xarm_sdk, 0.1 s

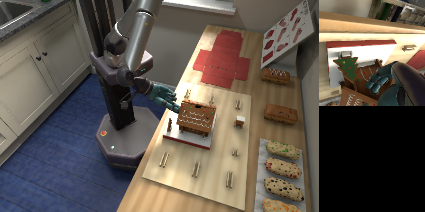R 541 10 983, 91 37 -19, -38 55 -75, 28, tips 15 25 124, 24 69 125, 6 69 125, -10 40 64, -21 39 59. Base. Camera 951 -358 1612, -55 38 -74, 58 81 -1
arm.set_servo_cartesian([541.0, 10.5, 982.6, -104.5, 39.6, -77.5])
arm.set_gripper_position(251)
arm.move_thumb(14.9, 25.2, 124.0)
arm.move_index(24.2, 68.5, 125.3)
arm.move_middle(6.2, 68.5, 125.1)
arm.move_ring(-9.6, 40.4, 64.4)
arm.move_little(-21.3, 38.8, 59.5)
base.move(0.0, 0.0, 0.0)

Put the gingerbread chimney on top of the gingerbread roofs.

arm.set_servo_cartesian([525.4, 5.4, 1007.1, -104.6, 39.6, -77.5])
arm.move_thumb(14.8, 25.3, 124.0)
arm.move_index(24.2, 68.4, 125.3)
arm.move_middle(5.8, 68.9, 125.1)
arm.move_ring(-9.6, 40.4, 65.7)
arm.move_little(-20.9, 39.0, 59.6)
base.move(0.0, -0.1, 0.0)
